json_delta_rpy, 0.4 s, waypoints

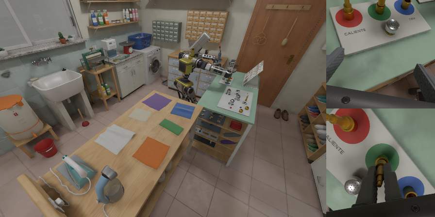R 507 -349 940, 17 -1 -99, -5 -100 0, 11. L 519 -142 952, -11 -77 -63, -99 14 0, 110. Base. Camera -1332 -1322 1797, 44 64 -63, 83 -56 1

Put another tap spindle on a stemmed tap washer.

{"right": {"position": {"x": 0.0, "y": 0.0, "z": -7.7}, "grip": 0.08}}
